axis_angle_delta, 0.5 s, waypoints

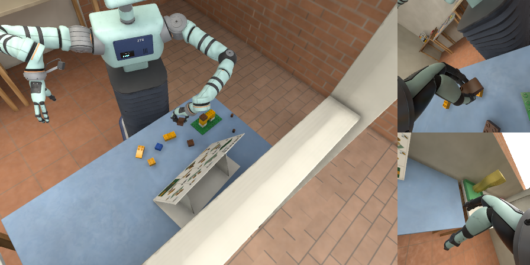R 449 -380 404, 0 0 -100, 94 -34 0, 81, tips 13 -10 103, 18 89 104, 3 89 105. L 456 118 127, 1 -1 -100, 54 84 0, 26, tips 13 -18 104, 18 -56 105, 4 -57 105. Camera 1169 -124 1156, -50 24 -83, 36 93 6

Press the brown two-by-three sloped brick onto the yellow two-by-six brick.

right position: 0.0 0.0 0.0; thumb: 0.0 0.0 0.0
left position: -2.3 11.5 -0.1; rotation: 0.01 0.01 -1.00 22.9; gripper: 1.2; thumb: 0.2 -1.6 -0.4; index: -0.1 1.1 -0.4; middle: 0.0 0.5 -0.2
